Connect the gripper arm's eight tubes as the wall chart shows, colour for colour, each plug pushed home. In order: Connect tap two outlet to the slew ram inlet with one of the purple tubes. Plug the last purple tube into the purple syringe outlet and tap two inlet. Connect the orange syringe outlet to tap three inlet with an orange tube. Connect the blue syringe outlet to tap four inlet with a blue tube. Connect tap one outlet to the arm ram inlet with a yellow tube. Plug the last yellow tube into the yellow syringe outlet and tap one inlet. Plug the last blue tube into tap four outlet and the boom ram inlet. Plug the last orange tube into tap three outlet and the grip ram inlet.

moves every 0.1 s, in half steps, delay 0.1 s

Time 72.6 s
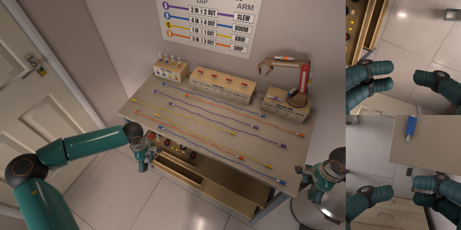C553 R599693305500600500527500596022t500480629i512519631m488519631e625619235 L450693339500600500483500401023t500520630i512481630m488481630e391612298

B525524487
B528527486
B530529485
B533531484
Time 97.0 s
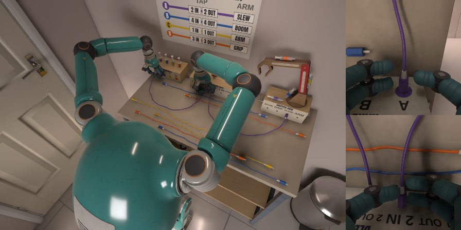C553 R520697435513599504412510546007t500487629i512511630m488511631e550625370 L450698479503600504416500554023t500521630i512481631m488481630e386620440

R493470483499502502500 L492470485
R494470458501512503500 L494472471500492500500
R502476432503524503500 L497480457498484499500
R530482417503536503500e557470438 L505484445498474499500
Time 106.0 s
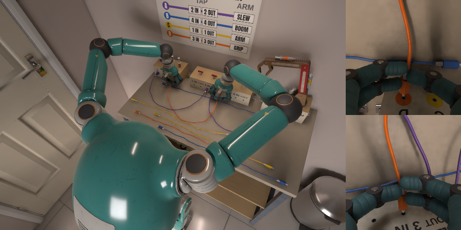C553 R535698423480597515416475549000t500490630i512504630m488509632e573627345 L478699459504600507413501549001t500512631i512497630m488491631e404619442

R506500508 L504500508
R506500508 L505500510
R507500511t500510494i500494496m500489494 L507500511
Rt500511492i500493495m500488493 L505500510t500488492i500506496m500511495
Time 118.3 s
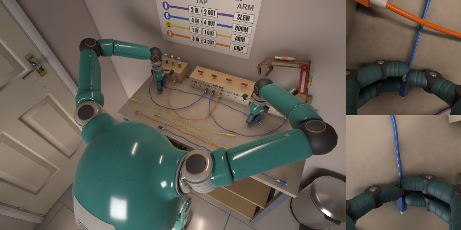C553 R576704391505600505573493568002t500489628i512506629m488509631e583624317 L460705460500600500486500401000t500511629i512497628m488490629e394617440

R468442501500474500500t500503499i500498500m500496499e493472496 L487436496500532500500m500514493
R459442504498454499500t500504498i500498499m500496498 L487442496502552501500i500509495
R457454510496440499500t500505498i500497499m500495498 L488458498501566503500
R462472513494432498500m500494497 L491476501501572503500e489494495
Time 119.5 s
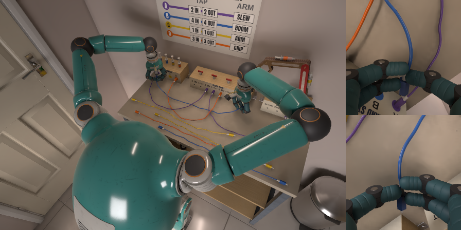C553 R557689397503600503460498592000t500489630i512504630m488508631e579619325 L456690460498600504401498489000t500511630i512498629m488490630e387614438

R477514528498432499500e491510535 L498514512499570504500
R479524533498444499500 L502524520501560504500
R483528534499456497500 L504528522501546503500
R489524528501470498500 L505524518499532502500
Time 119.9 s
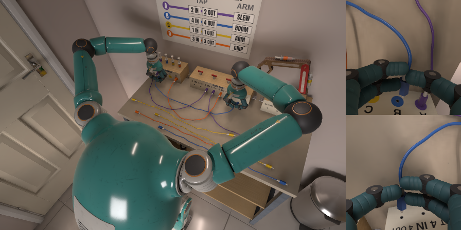C553 R551692403502600503422499563000t500489630i512504630m488508631e578621332 L455693463497600505408495538000t500511630i512498629m488490630e388617439

R493516517500484500500 L502518513500518500500
R498508508500492500500 L502508507502508501500
hold
L500500500500500500500
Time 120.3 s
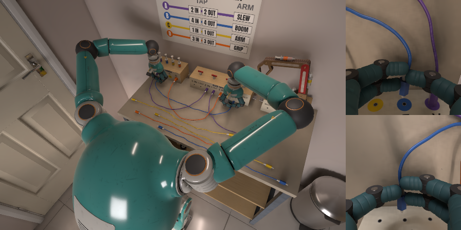C553 R550696407502600503413500550000t500489630i512504630m488508631e576623337 L456697466497600506415495553000t500511630i512498629m488490630e389619440

R500500500
R501502503 L499502502
R505504510500498500500 L503506509501496498500
R509508519500496500500 L507510517503494497500e508496500
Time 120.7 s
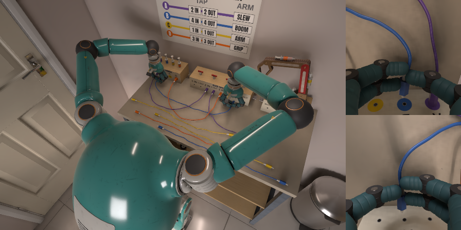C553 R550696408502600503413500550000t500489630i512504630m488508631e576623337 L456697466497600506415495553000t500511630i512498629m488490630e389619440

R511510520 L509510518503494497500e512498502
R509508518500498500500 L510508516503496499500
R507504513 L507506513
R505500510 L505500510
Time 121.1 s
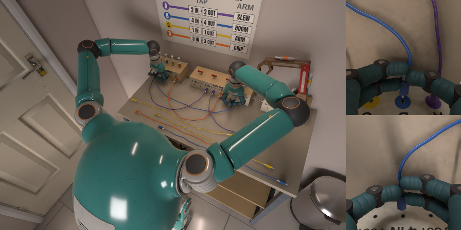C553 R552698411502600503412500548000t500489630i512504630m488508631e575625340 L458699470499600507413495549000t500511630i512498629m488490630e391619440

R504500508 L504500508
R504500508 L504500508
R506500508 L506500508
R507500511 L507500511
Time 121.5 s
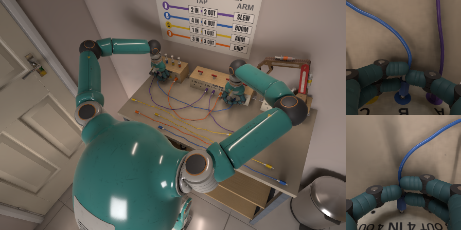C553 R553698413502600503412500548000t500489630i512504630m488508631e575626342 L459699471499600507413495549000t500511630i512498629m488490630e393620441

Rt500511493i500493495m500489494
Rt500512491i500491494m500488493
Rt500514490i500490493m500486492
Rt500516489i500489493m500485491
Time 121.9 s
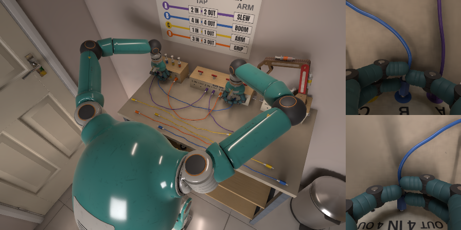C553 R553698414502600503412500548000t500490630i512504630m488508631e574626342 L459699472498600507413495549000t500511630i512498629m488491630e394620441

Rt500518487i500487492m500483490
Ri500487491m500483489
Rm500482489
Rt500518486
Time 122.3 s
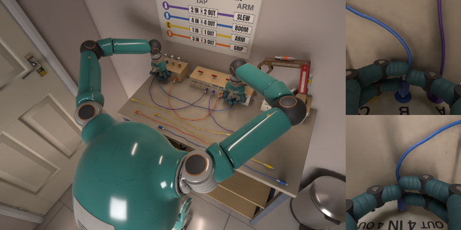C553 R553698414502600503412500548000t500490630i512503630m488509632e574626342 L459699472498600507413495549000t500511630i512498629m488491630e394620441

R506500508 L506500508
R507500511 L507500511
R508502515 L508500513
R509502518 L510500516501500498500
R512500516 L512500516
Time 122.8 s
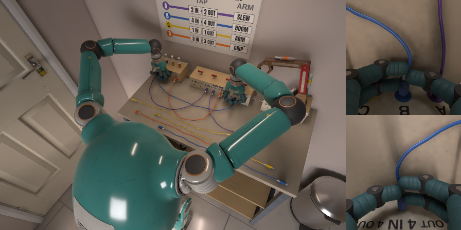C553 R553698414502600503412500548000t500490630i512503630m488509632e574626343 L459699472498600507413495549000t500511630i512498629m488491630e394621441

R510500514 L510500516
R505500506 L504500508
R502500501 L501500503
R500500500 L500500500
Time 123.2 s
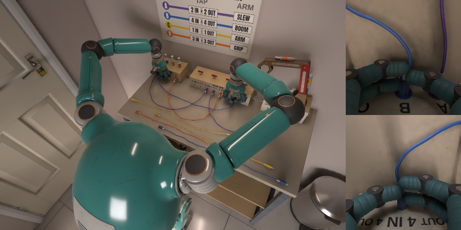C553 R554698415502600503412500547000t500490630i512503630m488508632e574626343 L460699473499600507413495549000t500511630i512498629m488491630e394621441

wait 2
Rt500515489i500490493m500485491
Rt500511492i500493495m500488493
Rt500510493i500494496m500490494 Li500511492
Rt500504496i500500498m500495496 Lt500487490i500506495m500512494
Rt500495500i500509500m500505499 Lt500495496i500497499m500504498
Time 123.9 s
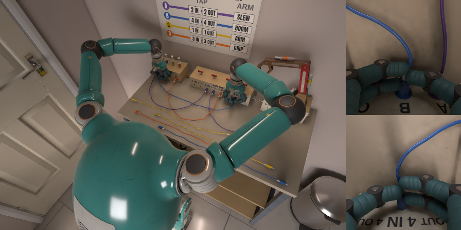C553 R554698415502600503412500548000t500490630i512503630m488508632e574626343 L460699473499600508413496549000t500511630i512498629m488491630e394621441

Rt500490500i500515500m500510499 Lt500501499i500491501m500499500
Rt500489500i500515500m500512499 Li500491501m500499500
Ri500509500m500508500 Li500493501m500499500
Rt500497499i500504500 Li500497501
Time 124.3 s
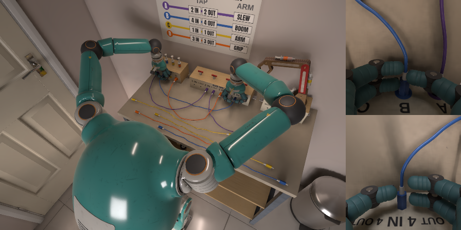C553 R554698415502600503412500548017t500482630i512516630m488516630e574626343 L460699473499600508413496549005t500512630i512491630m488489631e394621441

hold
Rt500501500 Li500501500
R499500497 L500500500
R499496497 L501496498
R499492497 L501492498
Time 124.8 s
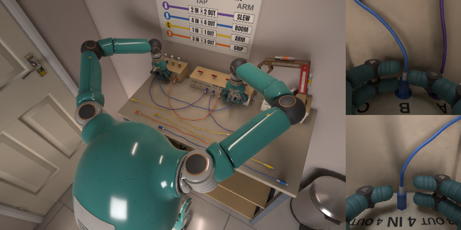C553 R554698415502600503412500548023t500479629i512519630m488519630e574626343 L460699473499600508413496549007t500513629i512489631m488488631e394621441

R497486497e499488496 L497486495
R494476492e498478493 L494478492
R491470482500502500500e503480484 L486470483500496500500
R486474458500514500500e510480468 L468470467498484499500
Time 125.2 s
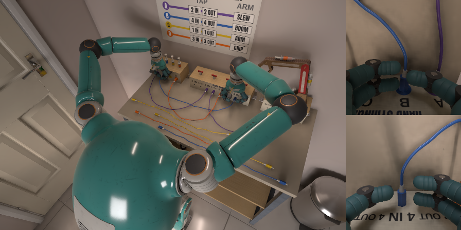C553 R553694414502600503412500548023t500480629i512519630m488519630e574623342 L459696472499600508413496549007t500512629i512489631m488488631e393619441

R482474438500530500500 L452472452499468497500
R482484423499550502500 L437482447499450497500
R488494425499562504500 L432492449497436497500e429490474
R494504433499566504500 L436502457495430496500e435494473
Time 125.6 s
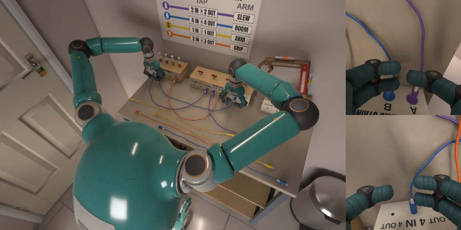C553 R550689402502600503424500565023t500480629i512519630m488519630e577619332 L450690463499600507404497528007t500512629i512489631m488488631e381616437

R497506442499568504500 L440508463495430496500
R498508445499570504500 L442510465497430497500
R498508445499570504500 L442510465497430497500
R499508443499568502500 L441508467497430497500
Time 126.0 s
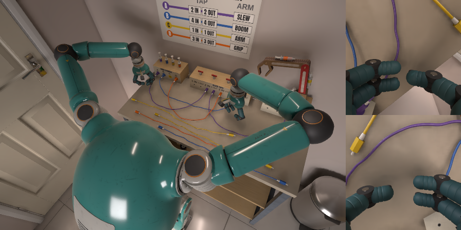C553 R549691389501600502466498594023t500480629i512519630m488519630e580618321 L436691454500600504403501477007t500512629i512489631m488488631e367616431

R499508443499568502500 L443508468496430499500
R498508445497568501500e504496453 L444508466496430499500
R500508448497566503500e501496456 L446508466496434499500
R499506456499556502500 L452508472496442499500
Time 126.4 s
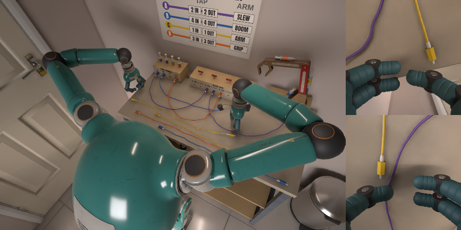C553 R549692376501600501516499599023t500480629i512519630m488519630e582618311 L424693447500600502428501431007t500512629i512489631m488488631e355620423

R500506466499542502500 L464506480496456499500
R501506477497528501500 L475504486497470501500
R500502485498518499500 L486502491497482501500
L495500496500492500500
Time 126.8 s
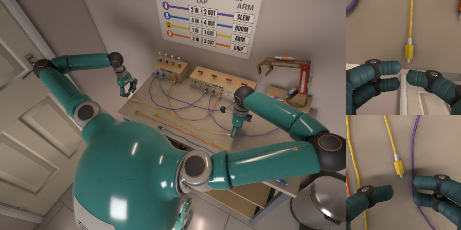C553 R549694369500600500547500588023t500480629i512519630m488519630e582619303 L416694442500600500455500410007t500512629i512489631m488488631e347622417

R500500500500502500500 L498500499
hold
hold
L510510495t500505500i500495500m500495500
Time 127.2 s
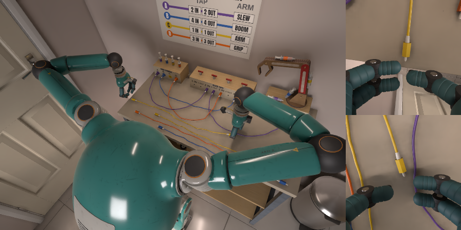C553 R549694368500600500551500586023t500480629i512519630m488519630e582619303 L415694442500600500459500409007t500512629i512489631m488488631e346623416

R496504501500496500500 L521520488t500508500i500492500m500492500
R480522511500480500500 L526526485500498500500m500493500
R462540520500466500500 L525526487
R463544518500474500500 L523530488498498499500
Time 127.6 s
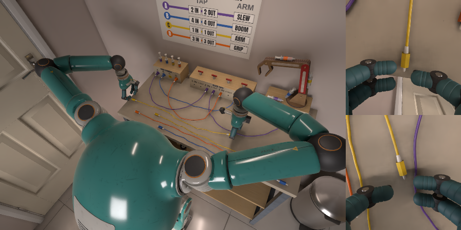C553 R547696369500600500545500589023t500480629i512519630m488519630e582619305 L418698440500600500459500409019t500519629i512483631m488482631e349622419

R474538511 L519532491e525492520
R486528504 L512526495
R496518501500500500500 L505516497
L501510498
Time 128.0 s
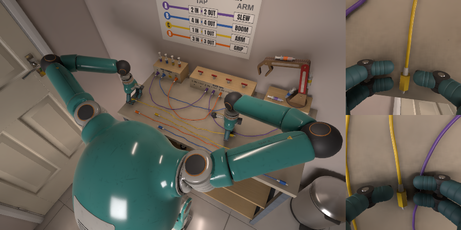C553 R541704371500600500535500594023t500480629i512519630m488519630e582621314 L423704438500600500460500408022t500520629i512481631m488481631e354621423

hold
R500502500i500500501m500500501
hold
Rt500504500i500497501m500497501 Lt500495500i500504500m500504500
Rt500505500i500495500m500496500 Lt500494500i500505500m500505500
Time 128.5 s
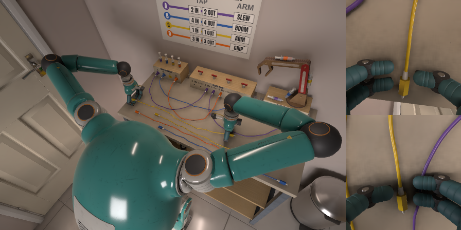C553 R541705371500600500535500594022t500480629i512519630m488519630e582622314 L423705438500600499460500408022t500520629i512481631m488481631e354621423

Ri500495500m500495500 Li500505500m500505500
Rt500503500i500495500m500495500 Lt500497500i500505500m500505500
R501502498t500503500i500495500m500495500 Lt500498500i500505500m500505500
Ri500495500m500496500 Lt500497500i500505500m500505500
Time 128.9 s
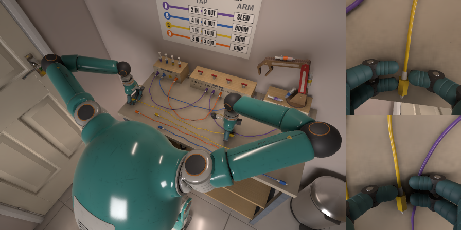C553 R541705372500600500534500594013t500485629i512514630m488514630e582622314 L423705438500600499460500408011t500514629i512487631m488487631e354621423

Rt500503500i500495500m500495500 Lt500499500i500505500m500501500
Rt500503500i500495500 Lt500502500i500505500
Rt500504500i500495500m500496500 Li500505500
Rt500499500i500495500m500501500 Lt500497498i500502498m500504498
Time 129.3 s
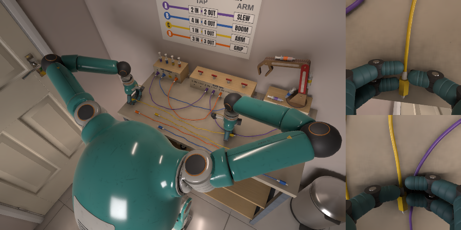C553 R541705372500600500534500594005t500488630i512509630m488510630e582622314 L423705438500600499460500408007t500515630i512493631m488488631e354621423

Ri500495500 Lt500491495i500504496m500508496
Ri500495500m500501500 Lt500490495i500504496m500508496
Ri500495500
Ri500495500 Lm500508497
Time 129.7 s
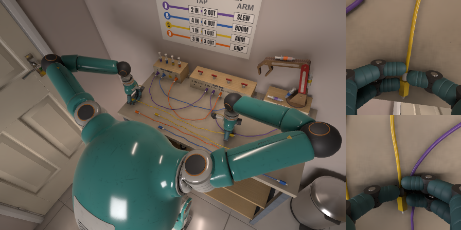C553 R541704372500600500534500594004t500487630i512506631m488510630e582622314 L423705438500600499460500408003t500512629i512495629m488490630e354621423

Rt500507496i500496497m500496498 Lt500492496
Rt500504500i500500499m500498501
Rt500501500i500499500m500501501 Li500504498
Rt500503499i500497499m500498500
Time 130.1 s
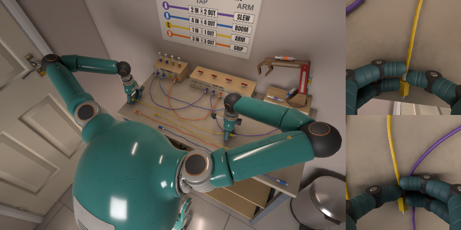C553 R541705372500600500535500594001t500489629i512504630m488510630e582622314 L423705438500600500460500408002t500511629i512495629m488490630e354621423

R500500500i500496499m500498499 L500500500t500495497i500503499m500506497
R500492500 L500490500t500497499i500501500m500504498
R503480499500498500500 L502478501500502500500t500498499
R515464498502490501500t500504498i500496498m500497499 L517460499501514498500m500504499
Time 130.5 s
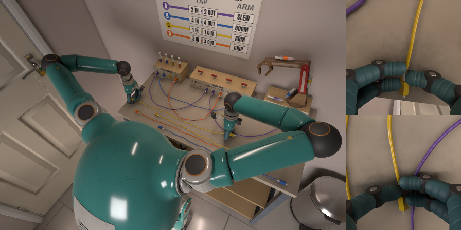C553 R541703371500600500534500594001t500489629i512504631m488510630e582621314 L423704438500600499460500408001t500511629i512495629m488491630e354621423

R532454499501480503500i500495498 L539448497499528496500i500501500
R557452499503468503500t500505497i500495497m500496498 L570452497500544494500
R576458497505458504500i500494497 L595464496498556493500
R590474494505452504500t500506497m500495498 L609478494499562491500t500497498m500504498e593472546
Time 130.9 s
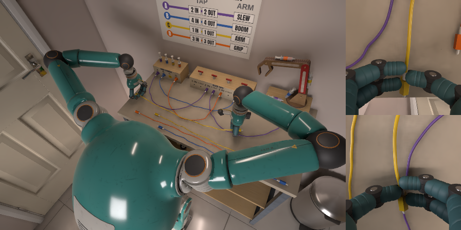C553 R550694371498600502517498599000t500489629i512503631m488509630e582620306 L434694437504600499438501421001t500511629i512495630m488491631e358618426

R596488494505448504500t500507496 L614490491501562490500t500496498i500502499
R599494493508446502500i500493496m500495497 L614494491501560490500m500505498
R599494493508446502500t500508496m500494497 L614494491501560490500t500495497i500503498m500505497
R596494494508446500500t500508495i500492495 L614494491502560488500m500506497
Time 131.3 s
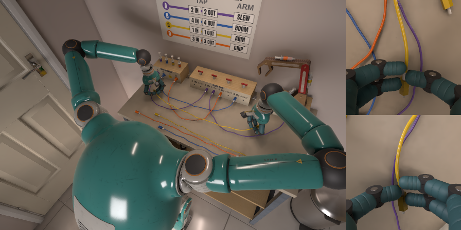C553 R570691370494600506479493598000t500489629i512503631m488509630e582621294 L458692435509600496410506457001t500511629i512495630m488491631e379614435

R596496494508446500500m500493496e497498489 L613494493504560487500t500494497i500504498e595500519
R599494493509446499500t500509494i500491495 L613494493506560487500m500506497e595502513
R598494495511446499500t500510494 L614494491506560487500t500493496m500507496e596510509
R595502496511446499500i500490494m500492495 L613500493506562487500i500505498e592518506
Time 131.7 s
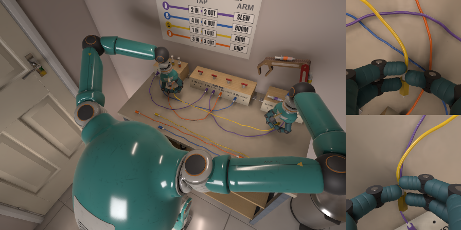C553 R591689369490599509443487581000t500489629i512503631m488509631e582622291 L483690434515599493401515501000t500511629i512495630m488491631e400614440

R590510499511448499500t500511493 L610506497509560486500t500492495i500505497m500508496
R573522502509456499500m500491495 L587520502509552486500i500506497
R553528504507466498500i500489493 L561530504505542489500t500491494m500509495
R532524506505478497500t500512492m500490494 L537526507505528491500i500507496
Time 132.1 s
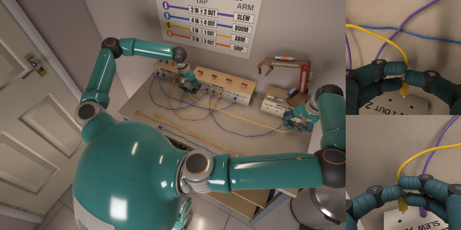C553 R608693369485598512419481556000t500490629i512503631m488509631e583624296 L505693433520597491412522541000t500510629i512496630m488491631e418619440

R518516503503488497500 L522518505504518495500t500490494m500510495
R508508502t500513492i500488493 L510510503
Rt500513491i500488492m500489493 Lt500489493i500508495m500510494
Rt500514490 L499500502501500498500m500511494
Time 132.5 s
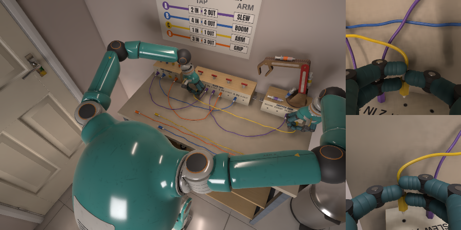C553 R612696370485598513415481549000t500490629i512503631m488509631e584625299 L509696434522597490418524551000t500510629i512496630m488492631e423624441

Ri500487491m500488493 L497500501t500488492i500509495m500512493
Rt500515490i500486491
Rt500515489m500487492 Lt500487492
R501500503i500486490 L501502503t500487491i500510494m500513493
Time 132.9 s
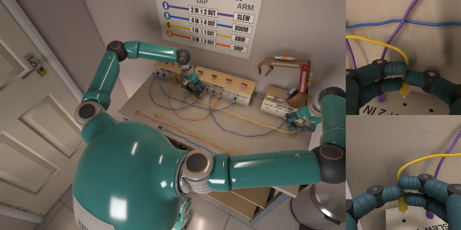C553 R612696370486598513415481549000t500490629i512503631m488509631e584625299 L509696434523597490418525551000t500510629i512496630m488492631e422624441

R507506513497500503500t500516489i500485490m500486492 L505506510t500486490m500513492
R510510522494500505500t500516488m500486491 L510510516i500511493m500514492
R509512526494502505500t500517488i500484489 L511512518503500499500
R508510521495502503500t500517487m500485490 L510508516503502499500t500485489m500515491
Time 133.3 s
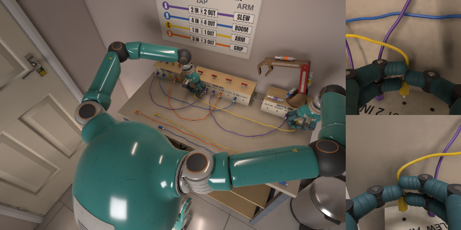C553 R613697374484598510416481550000t500490630i512502631m488509631e584626303 L510698436523597490418524551000t500510629i512496630m488492631e424625441

R508506513t500518487 L507504513
R508502509 L505502510t500484488i500512492
R504500508 L504500508
R504500508 L505500506t500483488m500516490e504494499
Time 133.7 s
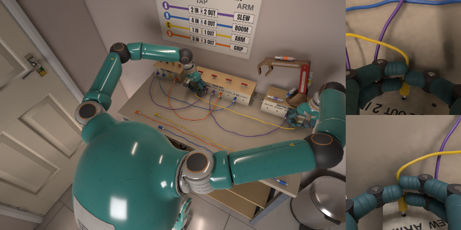C553 R615698376483598509416481551000t500490630i512502631m488509631e584628309 L512699439523597491418524552000t500510629i512496630m488492631e425627441

R505500510 L506500508t500483487i500513491
R505498510 L505500512m500517489
R506498508 L505500510t500483487
L504500508
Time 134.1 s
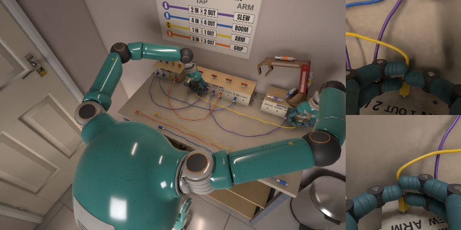C553 R615698377483598508416481551000t500491630i512502632m488509631e584629311 L512699440523597491418524552000t500509629i512496630m488492631e426627440

hold
hold
R505500510 L505500510
R508500513 L507498513
R510498516 L510498516
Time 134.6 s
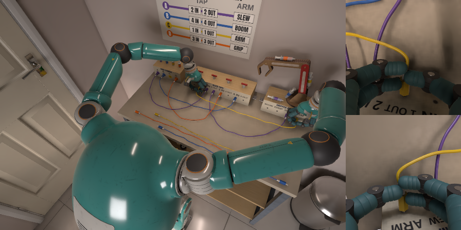C553 R615698378483598508416481551000t500491630i512503632m488509631e584629312 L513699440523597491418524553000t500509629i512496630m488492631e426627440

R509498518 L509500518
R509500518
R507500513
R503500505 L503500505
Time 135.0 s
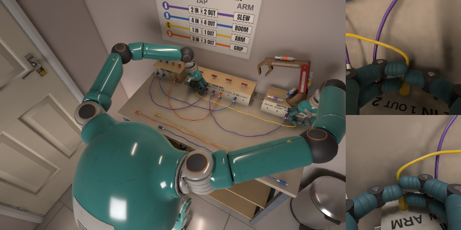C553 R616698379483598508416481551000t500491630i512503632m488509631e584630314 L513699441523597491418524552000t500509629i512496630m488492631e427627440

R499500502 L501500503
R499500502
R499500502 L499500502
hold
hold
